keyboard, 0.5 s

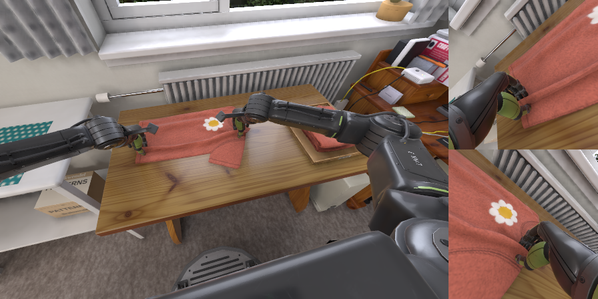R 54 491 480, -1 100 2, -22 -2 97, 15, tips 14 28 125, 21 58 125, 4 58 126, -13 58 121, -28 59 110. L -295 491 393, -1 100 2, 24 2 -97, 14, tips 15 -30 124, 21 -61 125, 4 -58 125, -13 -57 122, -28 -60 109. Base. Head -14 52. Camera 507, 0 78 62, 100 0 0

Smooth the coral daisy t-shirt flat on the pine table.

R> a2 w6 x15 thumb 0 9 -1 index 0 -9 -1 middle 0 -9 -1 ring 0 -8 0 little 0 -8 0 L> a1 w6 x14 thumb 0 -8 0 index 0 7 1 middle 0 8 0 ring 0 7 0 little 1 9 0
